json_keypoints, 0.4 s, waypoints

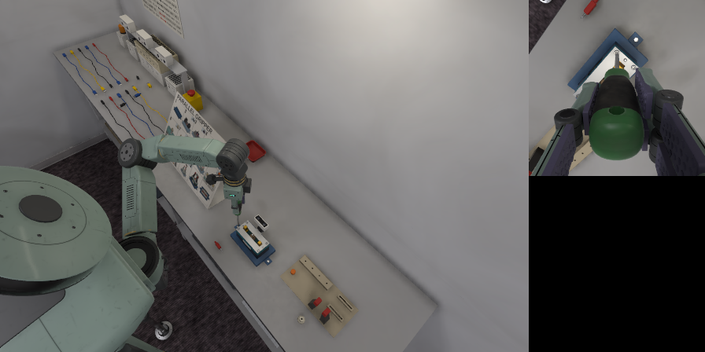R 560 -30 243, 0 0 -100, 81 58 0, 30. Base. Camera 232 -424 1094, 45 39 -81, 68 -73 3
{"arm": {"points": [560.1, -29.7, 363.4, 539.4, -44.4, 243.5, 580.3, -15.2, 243.4]}, "base": [0.0, 0.0, 0.000]}

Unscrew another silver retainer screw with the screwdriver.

{"arm": {"points": [561.0, -31.4, 349.4, 552.5, -37.5, 229.4, 569.1, -25.6, 229.4]}, "base": [0.0, 0.1, 0.000]}
